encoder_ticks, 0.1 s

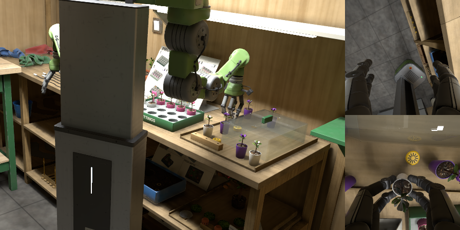R joints 14 0 66 43 126 141 -46, 538 -306 910, 0 1 -100, -93 38 0, 23, tips 19 -20 146, 18 19 146, -18 19 145, -18 -19 146. L joints 46 -32 90 58 112 157 -164, 332 460 948, 0 0 -100, 64 -77 0, 126, tips 18 74 147, 18 -74 147, -18 -74 147, -18 74 147. Torso joints 713. Base. Camera -1144 -560 1473, 90 29 -33, 33 -94 8
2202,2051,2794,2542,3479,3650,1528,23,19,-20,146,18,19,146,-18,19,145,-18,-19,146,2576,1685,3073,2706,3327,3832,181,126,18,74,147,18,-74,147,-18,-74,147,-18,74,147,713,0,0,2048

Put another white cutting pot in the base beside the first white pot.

2202,2054,2865,2499,3429,3715,1478,8,18,-14,144,18,10,143,-18,12,143,-18,-10,143,2576,1685,3072,2706,3327,3832,181,126,18,74,147,18,-74,147,-18,-74,147,-18,74,147,713,0,0,2048
